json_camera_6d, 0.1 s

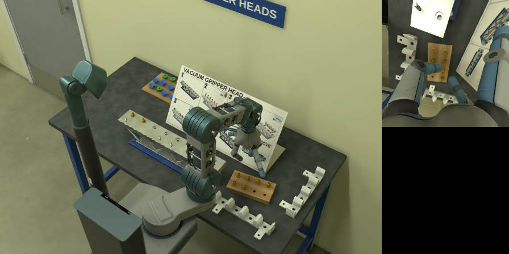R 224 117 1856, 2 70 72, 89 -34 30, 27, tips 0 -23 157, 124 0 139, 0 23 157, -124 0 138. Base. Camera 1579, -3 -70 -71
{"arm": {"position": [0.224, 0.117, 1.856], "rotation": [-0.452, -0.631, 0.631, 0.892, -0.338, 0.301], "gripper": 0.027, "thumb": [0.000, -0.023, 0.157], "index": [0.124, 0.000, 0.139], "middle": [0.000, 0.023, 0.157], "ring": [-0.124, 0.000, 0.138]}, "base": [0.000, 0.000, 0.000]}

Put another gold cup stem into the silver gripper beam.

{"arm": {"position": [0.243, 0.154, 1.877], "rotation": [-0.449, -0.629, 0.635, 0.893, -0.340, 0.295], "gripper": 0.027, "thumb": [0.000, -0.024, 0.157], "index": [0.123, 0.000, 0.139], "middle": [0.000, 0.023, 0.157], "ring": [-0.124, 0.000, 0.138]}, "base": [0.000, 0.000, 0.000]}
